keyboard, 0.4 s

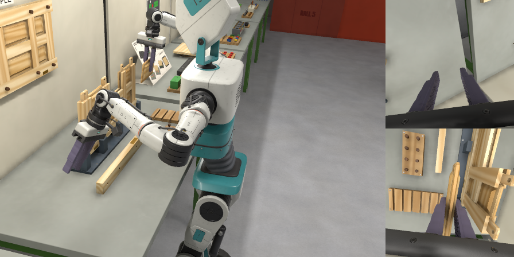R -182 628 1898, -11 99 3, -96 -11 24, 17. L -352 725 1124, -45 88 -18, -32 -34 -88, 47. Base. Camera 939, 3 45 89, 100 -6 0

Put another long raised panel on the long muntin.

R> a53 r50 s63 i1 j3 x17
